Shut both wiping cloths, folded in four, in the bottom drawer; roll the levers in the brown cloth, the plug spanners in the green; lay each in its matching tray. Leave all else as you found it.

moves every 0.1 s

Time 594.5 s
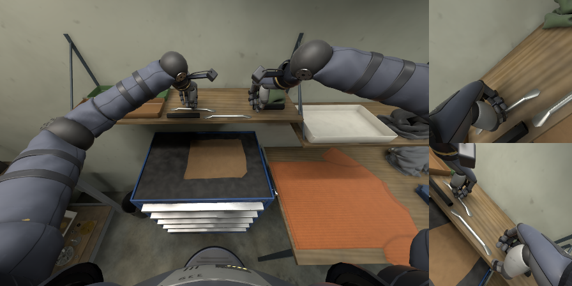C548 R531571360497600509471490595024t515527624i521566625m504567625r487567622l473568609e609534291 L472585378500600500494500400002t515463624i521446625m504446625r487448622l473449610e405560312 E500549

hold
Lr500502499
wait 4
Lt500498499i500501499m500501499r500501500
Lt500501500i500500501m500501500r500500501
Lt500501500i500498500m500498500r500498500l500498500
Lt500503500i500497500m500497500r500496500l500497500
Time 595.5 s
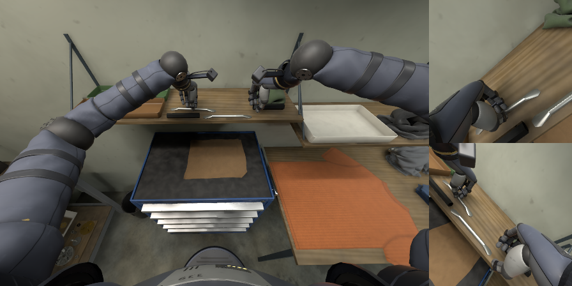C548 R531571360497600509471490595024t515527624i521566625m504567625r487567622l473568609e609534291 L472585378500600500494500400004t515464624i521445626m504445625r487448622l473448609e405560312 E500549

Lt500504500i500495500m500495500r500495499l500495500
Lt500507500i500491500m500491500r500490500l500493500
Lt500506500i500492499m500493500l500489500
Lt500502500i500496499m500496500r500493500l499491500
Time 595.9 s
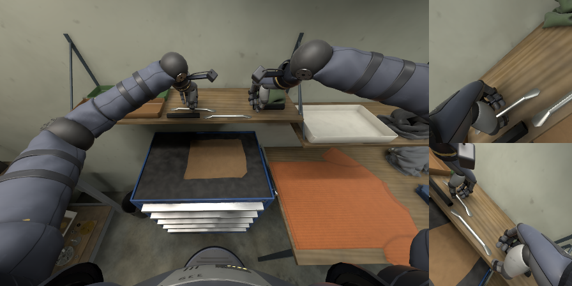C548 R531571360497600509471490595024t515527624i521566625m504567625r487567622l473568609e609534291 L472585378500600500494500400019t515471624i521436625m504436625r487438622l473438609e405560311 E500549

Li500499500r500497500l500493500
Lt500499501
L500500500
L500502499
L500504499
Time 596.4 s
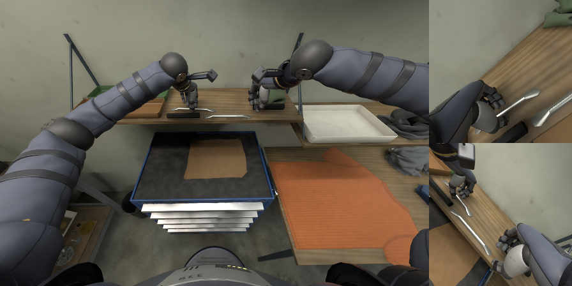C548 R531571360497600509471490595024t515527624i521566625m504567625r487567622l473568609e609534291 L472585378500600500494500400019t515470625i521436625m504436625r487436622l473434609e405561311 E500549

hold
L499503500
hold
hold
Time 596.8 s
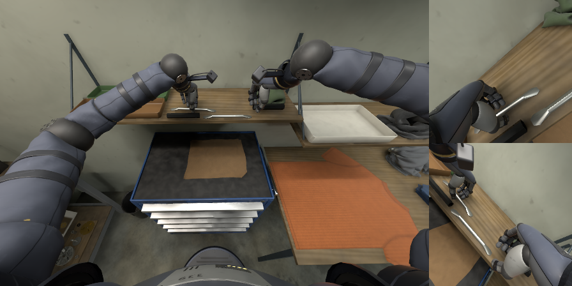C548 R531571360497600509471490595024t515527624i521566625m504567625r487567622l473568609e609534291 L472586378500600500494500400018t515470625i521436625m504436625r487436622l473434609e405561312 E500549

hold
L500502500
hold
Lt499501499
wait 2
Lt500501500
Lt501498500i500501500m500501500
L500502500t501491498i500504499m500502499r500505500l500505500
Lt502485496i500507498m500504499
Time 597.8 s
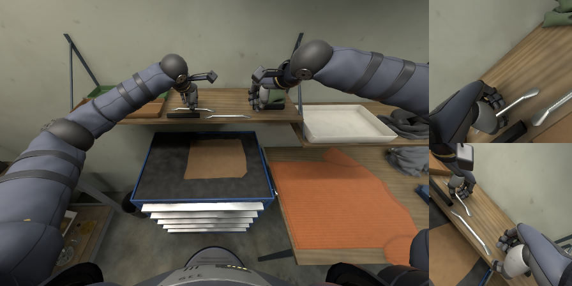C548 R531571360497600509471490595024t515527624i521566625m504567625r487567622l473568609e609534291 L472586378500600500494500400015t515468623i521437625m504437625r487437622l473435609e405561311 E500549

Lt501486496i500508498m500504499r500505500l500505500
hold
Li499507498m500503499r501503499l500502500
L500502500t501491497r501504499l500502500
Lm500503499
Lt501490497r500502499
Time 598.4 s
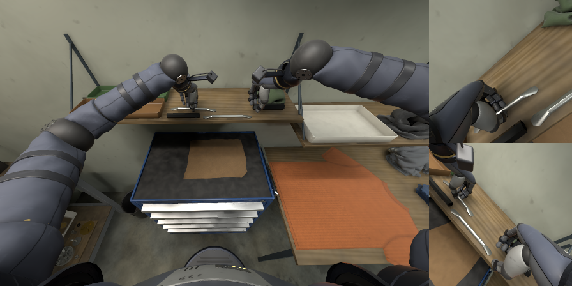C548 R531571360497600509471490595024t515527624i521566625m504567625r487567622l473568609e609534291 L472586378500600500494500400006t516462623i521441624m504440624r488441622l473442609e405561311 E500549

Li500507498r500503499
Ll500501500
Lm501503499r500502499
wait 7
R498501501500501500500 L499496499t501486495i500509497m500504499
R495502503 L499489499500500500500t501485494
R493502504500502500500 L498480498502500500500i499510497m500505499l500501500
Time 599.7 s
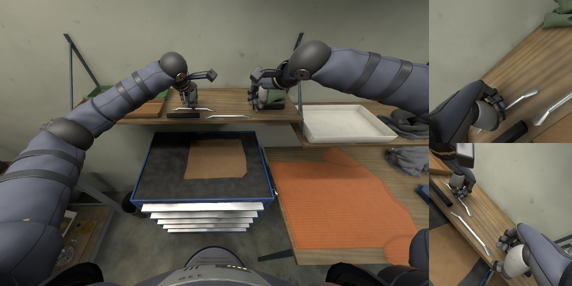C548 R530571360497600509471490595024t515527624i521566625m504567625r487567622l473568609e608534292 L472584378500600500494500400000t516455620i521445623m505443624r488443621l473442609e405560311 E500549

R491502504499503499500 L496476494503501500500t501495498i499504499
R490501503498504499500 L491474488504501499500t501495499i499505499r500501500l500501500
R500499499500500500500 L500501500500500500500t500507505i500500502m499502502r500503501l500504500
Lt500506504r500503501
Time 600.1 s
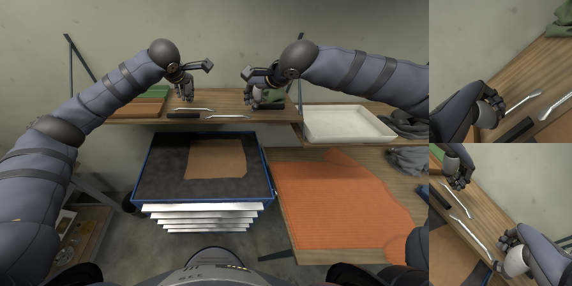C548 R528572361498600508474492596024t515527624i521566625m504567625r487567622l473568609e606533294 L471577376500600504493504400000t515455622i520444625m504445624r488444621l472444610e404558311 E500549

Lt500503503i501503501m500503501r500504500
Lt500498501i500506500m500504500r500504500
Lt501492498i500505498m500503499
L498500499t501485494i499508496m500504498
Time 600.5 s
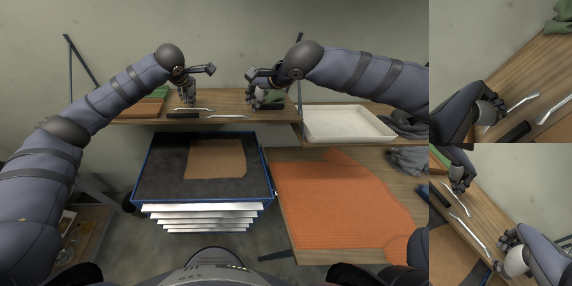C548 R528572361497600509474491596024t515527624i521566625m504567625r487567622l473568609e606533293 L471579377499600503493502400000t515458625i521448626m504449625r488449622l472447609e404558311 E500549

Lt501489496i500501499m501504497
Lt500508502i500486503m501510488r501504497l501502499
Lt499531504i500469503m502513471r503515478l507511490
Lt498541502i497456499m501508458r503515458l510518471
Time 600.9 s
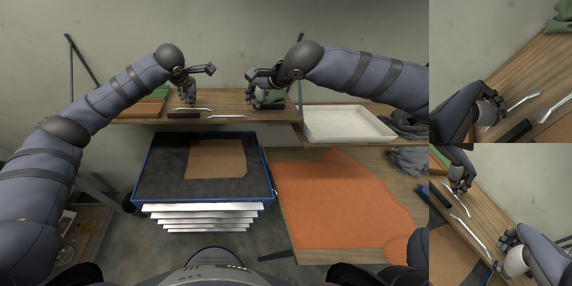C548 R528572361498600509474491596024t515527624i521566625m504567625r487567622l473568609e607533293 L471579377500600503493503400005t516465626i521432628m505459611r489456615l475451607e404558311 E500549

Lt499543498i496469498m501499466r501506455l505512458
Lt501530496i495478495r499495469l500501464
Lt501518497r499495487l498496481
Li498494498m500498496
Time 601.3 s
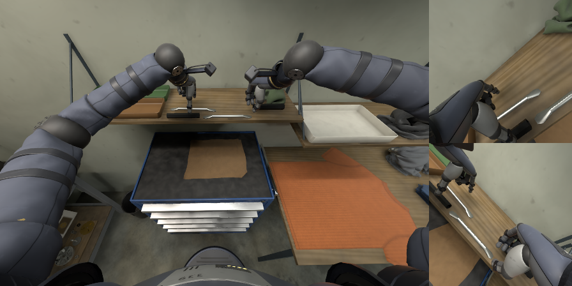C548 R528572361498600509474491596024t515527624i521566625m504567625r487567622l473568609e607533293 L471579377500600503493503400067t515509624i516396624m506458577r490461567l479461562e404558311 E500549

Lt500503499r500499499l500500498
hold
Ri500501500
Rt500497501i500505501m500497498
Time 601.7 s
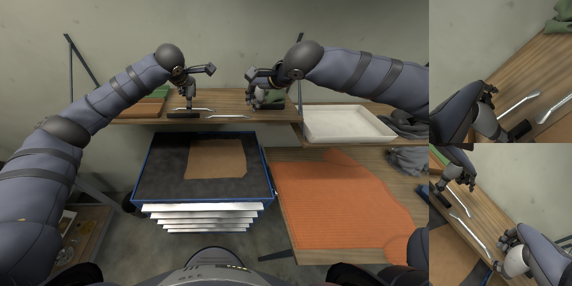C548 R528572361498600509474491596024t515527624i521566625m504567625r487567622l473568609e606533293 L471579377500600503493502400072t515512623i515394624m506456574r490460566l479461560e404558311 E500549

Rt499486503i498518503m500485488r501491495l501496499
Rt500473502i496528502m501477469r502475476l505480490
Rt501470499i495528498m502483462r502475459l507470470
Rt501475496i496521495m501493469r502486455l505476460
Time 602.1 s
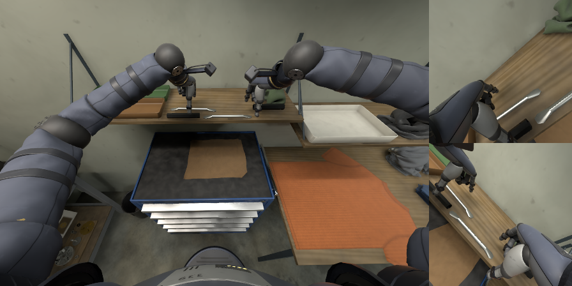C548 R528572361498600509474491596053t515502626i517595627m505544595r489542597l478547596e607533293 L471579377500600503493503400072t515512623i515394624m506456574r490460566l479461560e404558311 E500549

Rm501498483r501497473l501492467
Rr500501487l500501481
Rm500500495l500501494
Rm500501496r500501497l501500498
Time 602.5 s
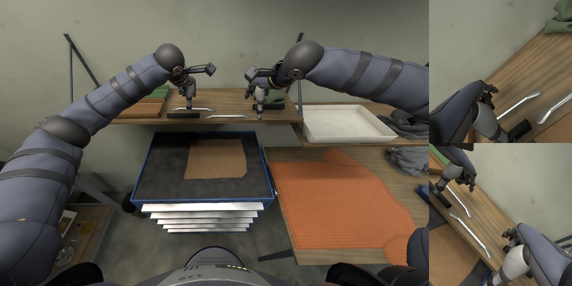C548 R528572361498600509474491596069t515488623i515601625m506543577r490540568l479539562e606533293 L471579377500600503493502400072t515512623i515394624m506456574r490460566l479461560e404558311 E500549

Rt500503501i500498500l500500498 Lt500492501i500503501
Rt500511501i500490500r500500499 Lt500484502i500511502
R500501500t500511501i500491500 L500500500t500485499i500511502
Rt500512500i500494498 L500500501t500488493i500513498
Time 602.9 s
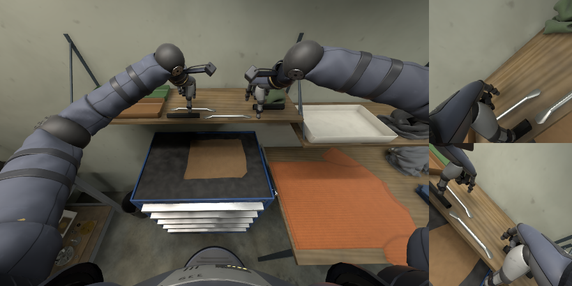C548 R528572361498600509474491596055t516497624i515591626m506543574r490540566l479539560e607533293 L471579377500600503493503400053t515498624i515404626m506456574r490460566l479461560e404558311 E500549

R500500501499501500500t500509496i500492488 L500501501499499500500t500489486i499511492
R500500501t500511489i501488482 L500501501t501490485i500511486
R500500501499501500500t500512483i501490484 L500501501t502488489i501510485
R501501501t500510486i501490492 L500501501t502487494i502510490
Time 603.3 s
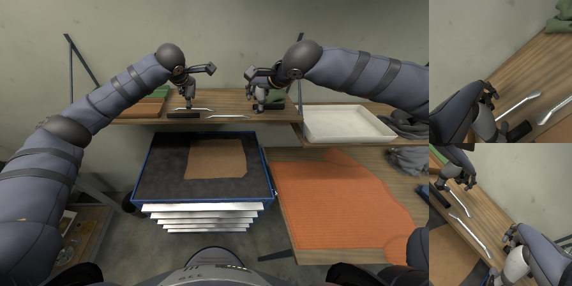C548 R528572361498600507475492596034t516512614i516578609m506543574r490540566l479539560e606533294 L471580377500600502494502400031t516484609i516420612m506456574r490460566l479461560e405558311 E500549

R500501500499501499500t501512492i501490499 L500501501t501491498i502510496
R500501500499502499500t501511497i501490500 L500501501500499500500t501492499i501509499
R500500501t501510499i500495500 L500501501499499500500t500502500i500501499l500500499
R501500501500501500500t500501500i500499499 L499501501t499499499i500503498m500500498r500500498l500499498
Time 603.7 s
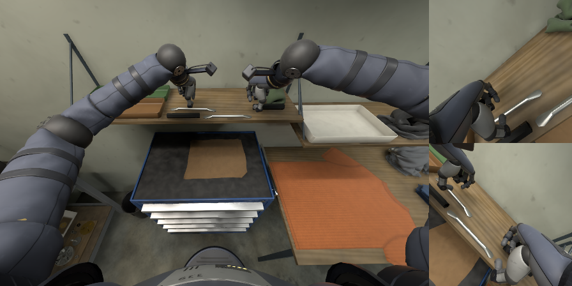C548 R529573362499600506477494597015t517525606i517567608m506543574r490540566l479539560e605533295 L471580378500600501495501400016t517474606i517431608m506456574r490460566l479461560e405559312 E500549

R501500501499501500500t500499499i501497498m500500498r500500498l500500498 L499501501t499501500i500505500m501500500r500500499l500500499
R501501500t500499500i500498500m500501500r500499500l500500499 L499501501500499500500t500497500i500504501m500500501
Rt500503500m500500501r500500501 Lt501497500i500503501m500500501r500500501l501500501
R500500500500501500500m500500501r500500501 L500500501t501496499i501503499m500500499r500500499l501500500
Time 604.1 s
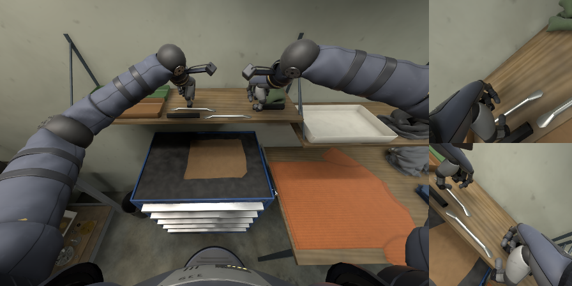C548 R529573362499600505477494597014t517525606i517566607m506544574r490540566l478539559e605533295 L471581378500600501496501400013t517473606i517434608m506456574r490460565l478461559e405559312 E500549

R500500501t500503499i500496499r500501500 L500500501t501500500i500501500m500501500r500500501
Rt500501500i500500501 Lt500499500i500503499m500500499r500500501
Rt500502499i500498499 Lt500495498i501506497m500500498r500500498l500499498
Rt501500501i500502501 Lt500499500i500499500m500500501r500500501l500500501
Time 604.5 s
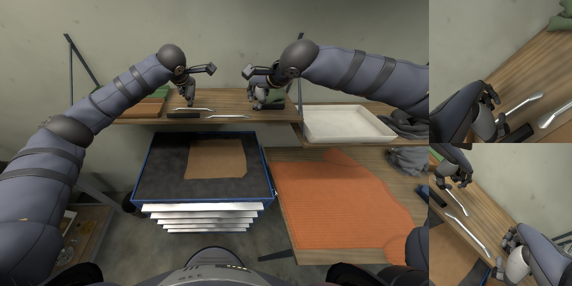C548 R529573362499600505478495597010t517528606i518564608m506543574r490541566l478539559e605533295 L471581379500600501496501400008t518470606i518438606m506457573r490460566l479461559e406559312 E500549

Ri500501500 Lt500501501r500500501l500500501
Li499496502r500500501
hold
hold
L500501500
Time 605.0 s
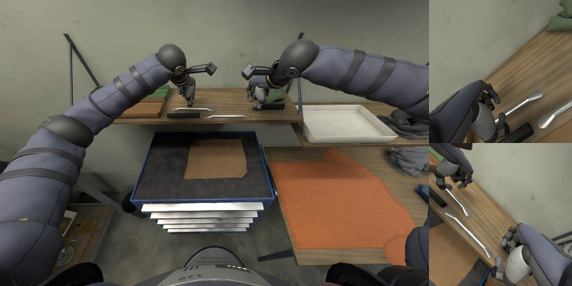C548 R529573362499600505478494597011t518528606i518565608m506544574r490541566l478539559e605533295 L471581379500600501496501400010t518471606i517435608m506457575r490460566l479461560e406559312 E500549

L500502501
L500503501499500499500
L500503502
L500503502
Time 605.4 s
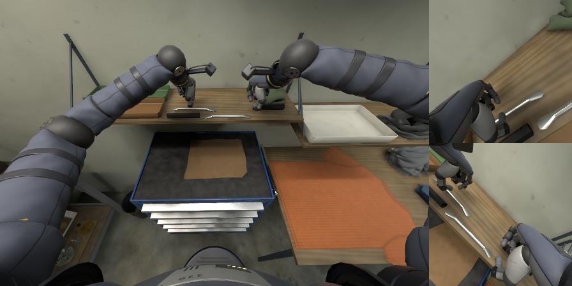C548 R529573362499600505478494597011t518528606i518565608m506544574r490541566l478539559e605533295 L471582380500600500496500400010t518471606i517435608m506457575r490460566l479461560e406559312 E500549

L500504502
L500505502
L500505502
L500505502
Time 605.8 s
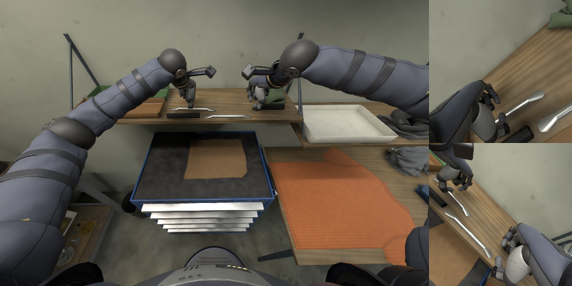C548 R529573362499600505478494597011t518528606i518565608m506544574r490541566l478539559e605533295 L471584380500600500496500400010t518471606i517435608m506457575r490460566l479461560e406560312 E500549

L500505502
L500505501
L500505500
L500506500
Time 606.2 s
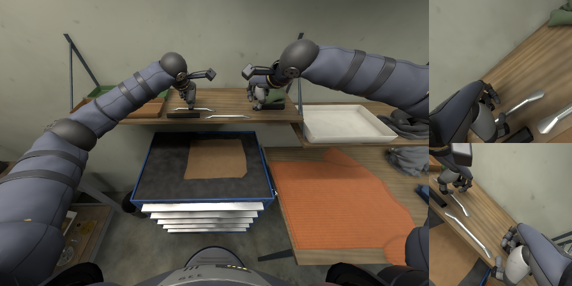C548 R529573362499600505478494597011t518528606i518565608m506544574r490541566l478539559e605533295 L471586381500600500496500400010t518471606i517435608m506457575r490460566l479461560e406561312 E500549

L500506500
L500505501
L500504502
L500503503
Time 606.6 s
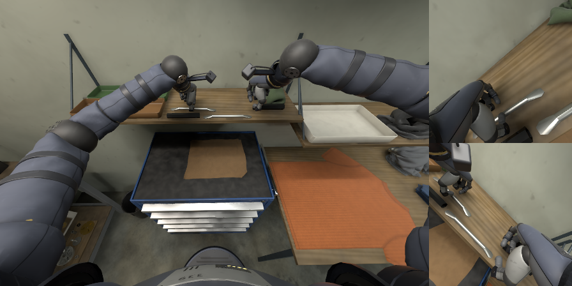C548 R529573362499600505478494597011t518528606i518565608m506544574r490541566l478539559e605533295 L471588382500600500496500400010t517471606i517435608m506457575r490460566l479461560e406562312 E500549

L500503505
L500504507
L500504507
L500505507
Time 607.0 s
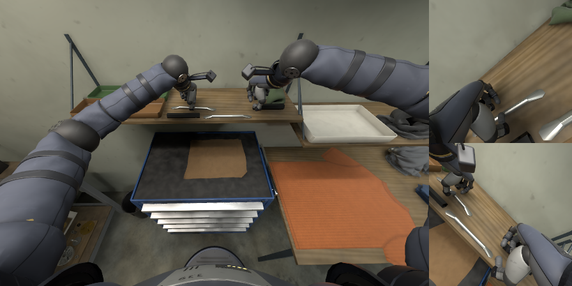C548 R529573362499600506478494597011t518528606i518565608m506544574r490541566l478539559e605533295 L471588384500600500496500400010t517471605i517435608m506457575r490460566l479461560e407562313 E500549

L500505506
L499505505t500501502
L499506504
hold
R500501502 L499506503t500502503
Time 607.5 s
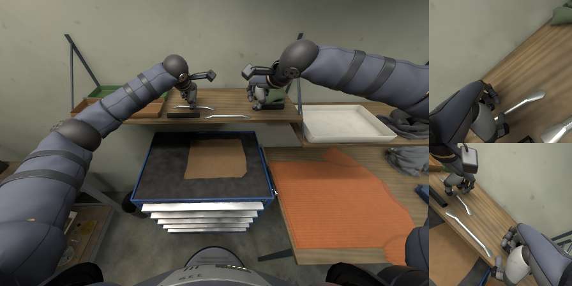C548 R529573363499600506478494597011t518528606i518565608m506544574r490541566l478539559e605533296 L471588385501600500496500400009t517470605i517435608m506457575r490460566l479461560e408562313 E500549

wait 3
L499505502t501502503
L499504502
L499503502499501501500t501502503
L500502501499502501500
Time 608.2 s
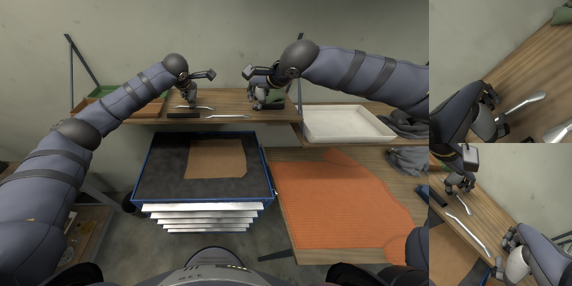C548 R529573362499600505478494597011t518528606i518565608m506544574r490541566l478539559e605533295 L471588385500600500495500400010t518471606i517435608m506457575r490460566l479461560e408562313 E500549

L500502498t500501503
L499503496
L499505495
L499507495t500502501
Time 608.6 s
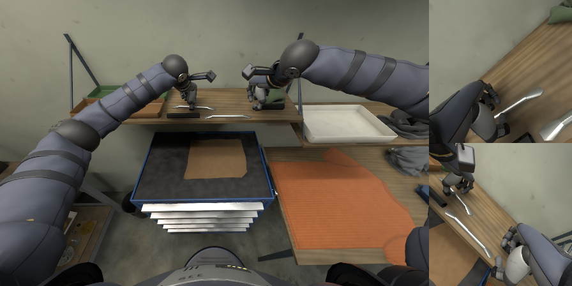C548 R529573362499600505478494597011t518528606i518565608m506544574r490541566l478539559e605533295 L471589383500600499494499400011t518472609i517435608m506457575r490460566l479461560e408562312 E500549

L499506498500501500500
L499504500t500499498
L500504500t500499498
L500504499
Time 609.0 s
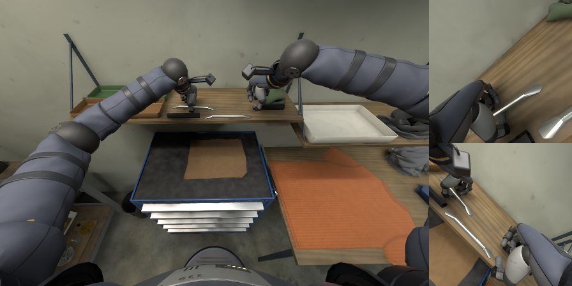C548 R529573362499600505478494597011t518528606i518565608m506544574r490541566l478539559e605533295 L471590383500600499493499400010t518471607i518435607m506457575r490460566l479461560e407564312 E500549

Le499498500
Lt500500499
L500502500
hold
Li500500501
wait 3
Lt500500501
Li500500502
hold
hold
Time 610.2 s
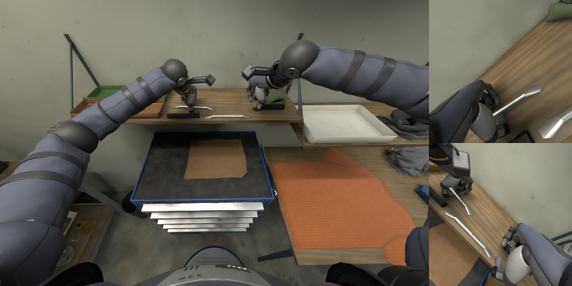C548 R529573362499600505478494597011t518528606i518565608m506544574r490541566l478539559e605533295 L471591383500600500493500400010t518471607i518435608m506457575r490460566l479461560e406563312 E500549

L500502500i499499501
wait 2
Lt500495499i501505500
hold
L500501500t500498500
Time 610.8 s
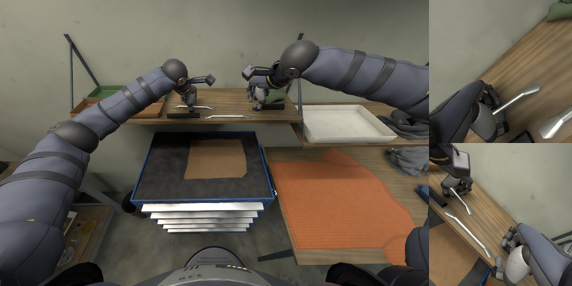C548 R529573362499600505478494597011t518528606i518565608m506544574r490541566l478539559e605533295 L471591383500600499493499400004t518468606i518440607m506457575r490460566l479461560e406563312 E500549

Lt500502500i500505500
hold
L500501499i500504501
Li500504501
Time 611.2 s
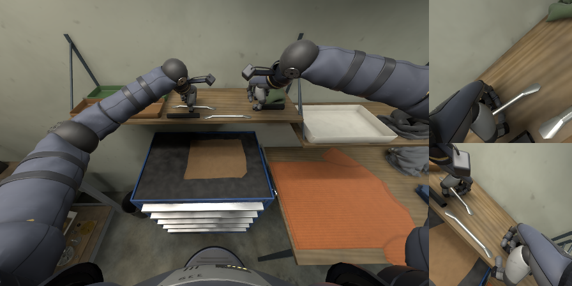C548 R529573362499600505478494597011t518528606i518565608m506544574r490541566l478539559e605533295 L471591383500600500493499400005t517470606i518443608m506457575r490460566l479461560e406563312 E500549

Lt500499500i500501500
Lt500496499i500502498m500500498r500500498l500500498
Lm500500497r500500497l501500497
Lt501496499i501503499m500500497r500500497
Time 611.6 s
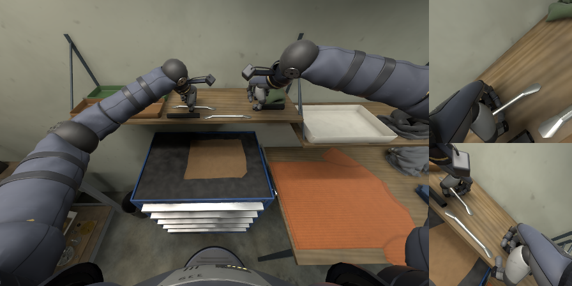C548 R529573362499600505478494597011t518528606i518565608m506544574r490541566l478539559e605533295 L471591383500600499493499400002t518467606i519444607m506457572r490460564l479461557e406563312 E500549

Lm500500497r500500497l501499497
Li500504499m500500497r500500497
Lt500498499m500500497r500500497l500500498
Lm500500497r500500497l500500498
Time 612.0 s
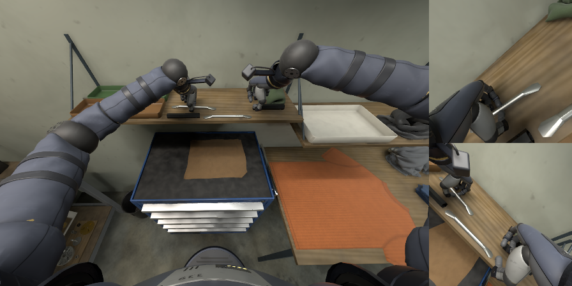C548 R529573362499600505478494597011t518528606i518565608m506544574r490541566l478539559e605533295 L471591383500600499493499400001t518466606i519445607m506457569r490460560l479460555e406563312 E500549

hold
Lm500500497r500499498l500499498
hold
hold
Lm500499499r499499499
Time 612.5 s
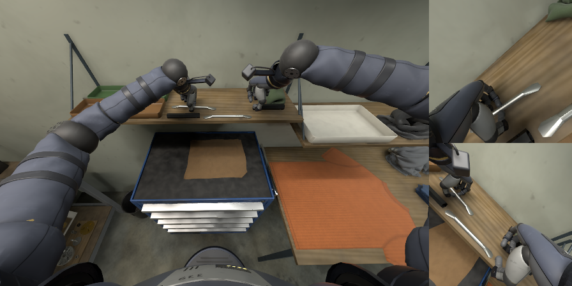C548 R529573362499600505478494597011t518528606i518565608m506544574r490541566l478539559e605533295 L471591383500600499493499400001t518466606i519444607m507456565r490459558l479459552e406563312 E500549

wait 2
L500499501
L500497501
L500494501
L500490500
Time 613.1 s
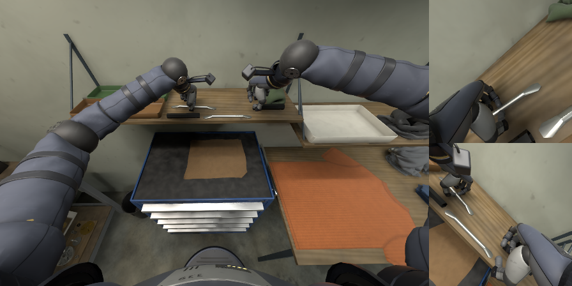C548 R529573362499600505478495597011t518528606i518565608m506544574r490541566l478539559e605533295 L471590383500600499493499400001t518466606i519444608m507456565r490459557l478459552e407563312 E500549

L500489499
L501489499
L501489500
L500489500
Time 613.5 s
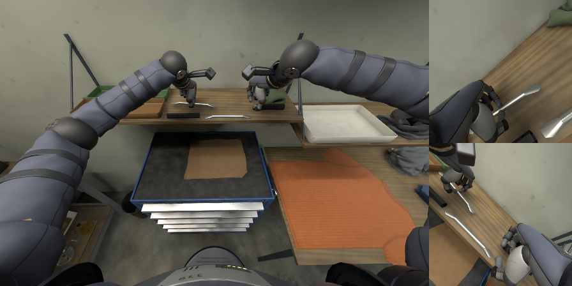C548 R529573362499600505478494597011t518528606i518565608m506544574r490541566l478539559e605533295 L471585383500600499493499400001t518466606i519444608m507456565r490459557l478459552e407561312 E500549

L500492500
L500494500
hold
hold
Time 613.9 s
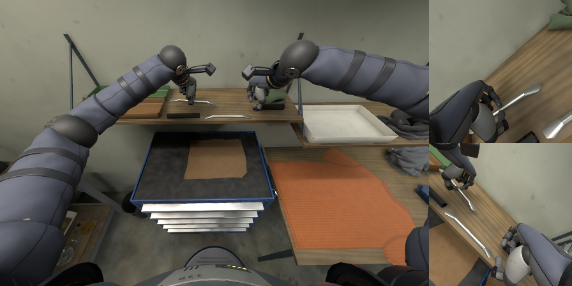C548 R529573362499600505478495597011t518528606i518565608m506544574r490541566l478539559e605533295 L471583383500600499493499400001t518466606i519444608m507456565r490459557l478459552e408559312 E500549

hold
hold
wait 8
Lt499499498i501505497r500499500
hold
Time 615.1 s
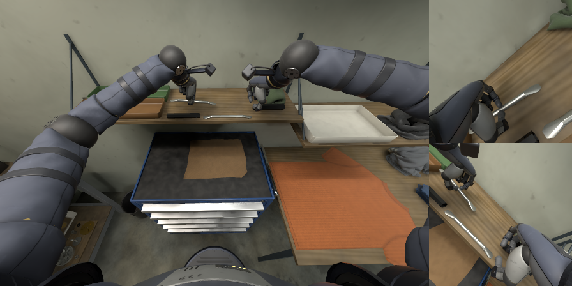C548 R529573362499600505478495597011t518528606i518565608m506544574r490541566l478539559e605533295 L471583383500600499493499400001t518466606i519445608m507456565r490458558l478459552e408559312 E500549

hold
hold
hold
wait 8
L500494496
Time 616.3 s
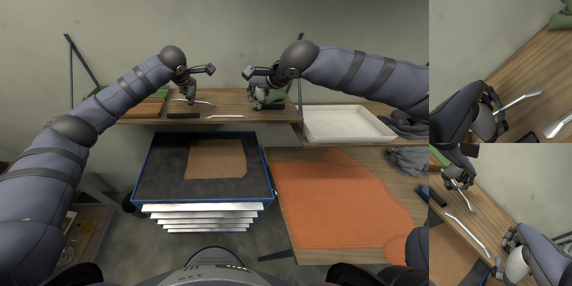C548 R529573362499600505478495597011t518528606i518565608m506544574r490541566l478539559e605533295 L471583383500600499493499400001t518467606i519445608m507456565r490458558l478459552e408559312 E500549

L500488491501500500500
L500483486502500500500
L500483481502500500500
L501488474502500499500
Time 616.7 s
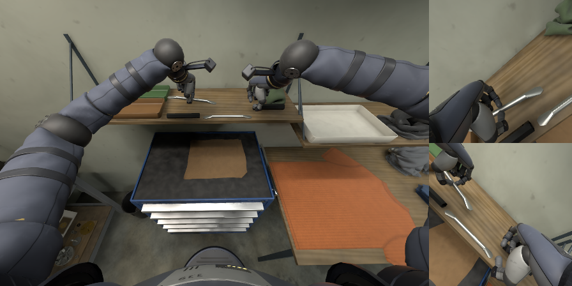C548 R529573362499600505478495597011t518528606i518565608m506544574r490541566l478539559e605533295 L471577376500600502493502400001t518467606i519445608m507456565r490458558l478459552e405558312 E500549

L501496468502500499500
L501500465502500500500e486502493
L501500465502501500500e487502493
L502499464502501500500e489501494
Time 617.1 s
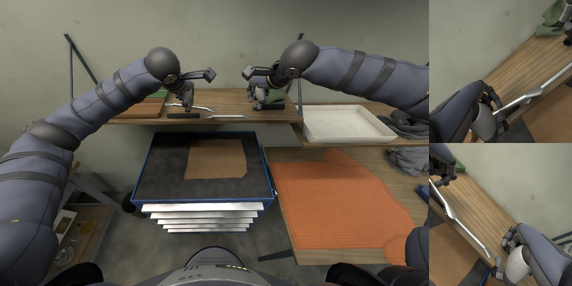C548 R529573362499600505478495597011t518528606i518565608m506544574r490541566l478539559e605533295 L472576362501600506492506400001t518467606i519445608m507456565r490458558l478459552e399559309 E500549

L503500464
L504504465501500500500
L505509468501500500500
L505517472501500500500
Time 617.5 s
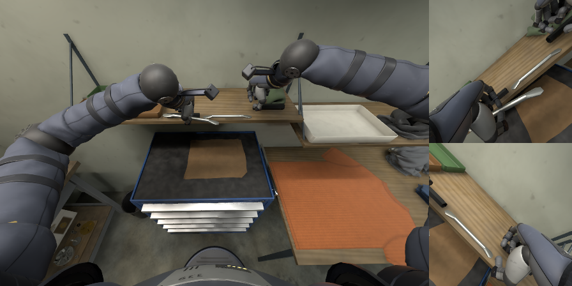C548 R529573362499600505478494597011t518528606i518565608m506544574r490541566l478539559e605533295 L473579348501600509492509401001t518467606i519445608m507456565r490458558l478459552e396561307 E500549

L504524477
L504528483500500500500
L504530488
L505531493e498516495
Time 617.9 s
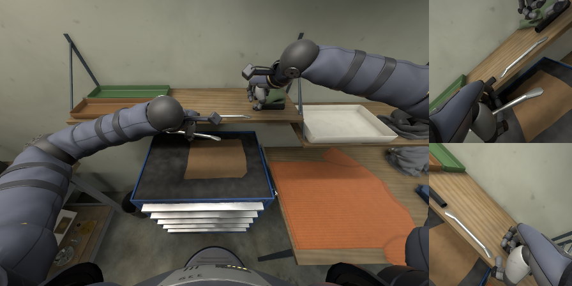C548 R529573362499600505478495597011t518528606i518565608m506544574r490541566l478539559e605533295 L475591341501600509493509401001t518467606i519445608m507456565r490458558l478459552e395568305 E500549

L505533498e500516495
L506534500501499500500t499499500e502516496
L506534499e503516496
L505532499500499500500
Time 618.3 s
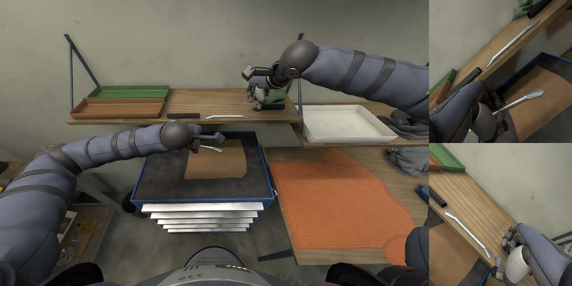C548 R529573362499600505478495597011t518528606i518565608m506544574r490541566l478539559e605533295 L477606341501600510494510401001t517467607i519445608m507456565r490458558l478459552e396575303 E500549

L503532499
L503533500
L505533500500499500500
L506533501
